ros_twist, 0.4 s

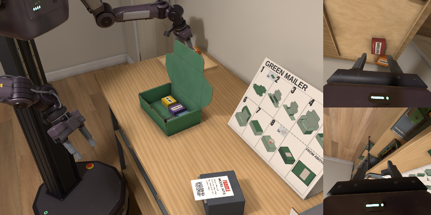R 434 -253 140, 58 0 -82, 0 100 0, 60. L 369 655 76, 15 26 -95, -87 50 0, 62. Base. Camera 1059 -793 860, -42 69 -59, 88 48 -6

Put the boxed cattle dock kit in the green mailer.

right_twist: {linear: {x: -0.001, y: -0.001, z: 0.000}, angular: {x: 0.00, y: 0.00, z: 0.00}}
right_gripper: {position: 0.060}
left_twist: {linear: {x: 0.002, y: 0.003, z: -0.009}, angular: {x: 0.00, y: 0.00, z: 0.00}}
left_gripper: {position: 0.062}
cmd_vel: {linear: {x: 0.000, y: 0.000}, angular: {z: 0.000}}
